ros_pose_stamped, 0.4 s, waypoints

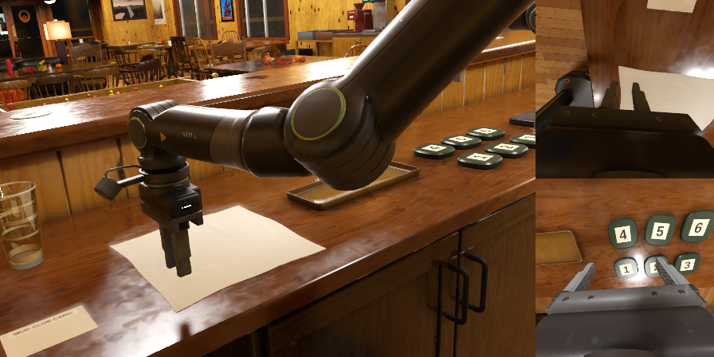R 678 -364 207, 0 0 -100, 0 -100 0, 110. L 492 536 70, 0 0 -100, 100 -1 0, 26. Camera -162 820 422, 78 -55 -31, -59 -80 -7
right_pose: {position: {x: 0.6777, y: -0.3640, z: 0.2068}, orientation: {x: -1.000, y: 0.000, z: 0.002, w: 0.001}}
right_gripper: {position: 0.1100}
left_pose: {position: {x: 0.4916, y: 0.5362, z: 0.0700}, orientation: {x: -0.712, y: -0.702, z: 0.001, w: 0.000}}
left_gripper: {position: 0.0264}

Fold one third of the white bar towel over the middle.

right_pose: {position: {x: 0.6776, y: -0.3695, z: 0.2072}, orientation: {x: -1.000, y: 0.000, z: 0.001, w: 0.000}}
left_pose: {position: {x: 0.4944, y: 0.5394, z: 0.0661}, orientation: {x: -0.712, y: -0.702, z: -0.003, w: 0.000}}
